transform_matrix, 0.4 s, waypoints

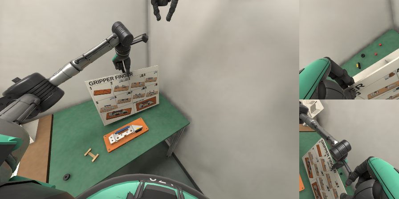R 498 41 572, 0 0 -100, 26 97 0, 7, tips 16 31 125, 15 63 125, 6 43 74, -10 41 66, -21 39 59. L 552 223 311, -10 -9 -99, -74 -66 14, 0, tips 14 -39 124, 22 -51 125, 4 -52 125, -10 -43 56, -22 -42 51. Base. Camera 85 14 611, 69 12 -71, 17 -99 0
right matrix: -0.966 0.258 -0.001 0.498 0.258 0.966 -0.001 0.041 0.001 -0.001 -1.000 0.572; gripper: 0.007; thumb: 0.016 0.031 0.125; index: 0.015 0.063 0.125; middle: 0.006 0.043 0.074; ring: -0.010 0.041 0.066; little: -0.021 0.039 0.059
left matrix: 0.666 -0.739 -0.104 0.552 -0.746 -0.660 -0.092 0.223 0.000 0.139 -0.990 0.311; gripper: 0.000; thumb: 0.014 -0.039 0.124; index: 0.022 -0.051 0.125; middle: 0.004 -0.052 0.125; ring: -0.010 -0.043 0.056; little: -0.022 -0.042 0.051
base: 0.000 0.000 0.000

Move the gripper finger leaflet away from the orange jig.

right matrix: -0.967 0.256 0.000 0.498 0.256 0.967 0.000 0.040 0.000 0.000 -1.000 0.572; gripper: 0.006; thumb: 0.016 0.032 0.125; ring: -0.010 0.041 0.065; little: -0.021 0.039 0.058
left matrix: 0.666 -0.739 -0.103 0.549 -0.746 -0.660 -0.093 0.225 0.000 0.139 -0.990 0.337; thumb: 0.018 -0.064 0.112; index: 0.020 -0.037 0.119; middle: 0.005 -0.040 0.118; ring: -0.011 -0.042 0.056; little: -0.021 -0.041 0.051
base: 0.000 0.000 -0.001
